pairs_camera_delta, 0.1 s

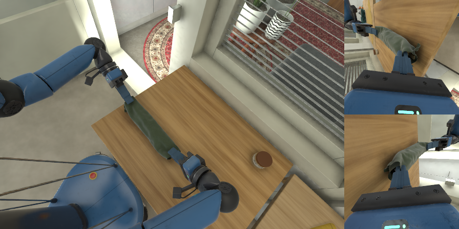R 4 137 620, -60 -36 72, -27 -75 -61, 2. L -172 -57 693, 49 83 25, -43 -2 90, 3. Base. Camera 679, 9 -43 -90

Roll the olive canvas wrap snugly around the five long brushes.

R: position x=-7 y=+5 z=+0 grip=-1 | L: position x=-5 y=+6 z=-1 grip=+3
